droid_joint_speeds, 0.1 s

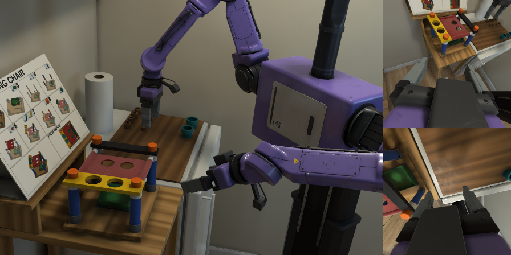R joints 169 13 -38 128 5 -41 25, 322 -458 1052, 0 1 -100, -77 -63 -1, 74. L joints 118 57 61 120 -39 -33 -31, 474 46 1140, 20 -79 -57, -97 -24 0, 94. Torso joints 835. Base. Camera 1059 785 1735, -53 -72 -44, -82 56 7

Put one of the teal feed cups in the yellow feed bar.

[-0.11, 0.13, -0.70, 0.13, 0.33, 0.39, -1.17, 0.21, 0.01, 0.00, 0.00, 0.00, 0.00, 0.00, 0.01, 0.00, -0.002, 0.000, 0.000, 0.00]
